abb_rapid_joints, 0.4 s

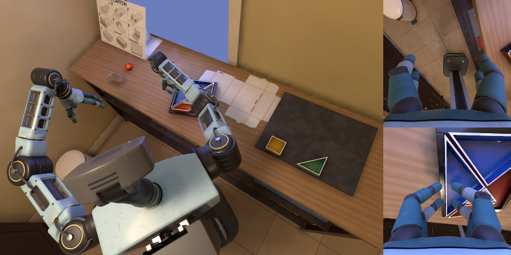R joints 60 16 -35 55 -145 110 -32, 589 -245 68, -9 -8 -99, -67 -73 12, 16, tips 18 -16 131, 19 16 131, -19 16 131, -19 -16 131. L joints 97 25 -76 68 -91 109 -47, 559 150 269, 0 0 -100, 0 -100 0, 112, tips 19 66 131, 19 -66 131, -19 -66 131, -19 66 131. Torso joints 687. Base. Camera -87 -140 963, 43 -8 -90, -47 -87 -15
T_ROB_R: MoveAbsJ [59.5,16.3,-34.5,54.8,-144.7,109.5,-31.6], vmax, fine, tool0;
T_ROB_R: g_MoveTo 15.9;
T_ROB_R: Set_thumb [18.5,-16.4,131.0];
T_ROB_R: Set_index [18.6,15.7,131.0];
T_ROB_R: Set_middle [-18.6,15.8,131.3];
T_ROB_R: Set_ring [-18.6,-16.0,131.5];
T_ROB_L: MoveAbsJ [97.1,25.1,-75.5,67.8,-90.6,108.6,-46.5], vmax, fine, tool0;
T_ROB_L: g_MoveTo 111.7;
T_ROB_L: Set_thumb [18.6,66.1,131.0];
T_ROB_L: Set_index [18.6,-66.1,131.0];
T_ROB_L: Set_middle [-18.6,-66.1,131.0];
T_ROB_L: Set_ring [-18.6,66.2,131.0];
Set_torso [686.9];
Set_base [0.0,0.0,0.0];

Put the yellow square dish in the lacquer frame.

T_ROB_R: MoveAbsJ [54.3,10.6,-19.2,58.3,-161.8,114.5,-38.4], vmax, fine, tool0;
T_ROB_R: g_MoveTo 15.6;
T_ROB_R: Set_thumb [18.5,-16.3,131.0];
T_ROB_R: Set_index [18.6,16.0,131.1];
T_ROB_R: Set_middle [-18.6,15.6,130.5];
T_ROB_R: Set_ring [-18.6,-16.8,131.0];
T_ROB_L: MoveAbsJ [97.1,25.1,-75.5,68.0,-90.6,108.5,-46.5], vmax, fine, tool0;
Set_torso [687.8];
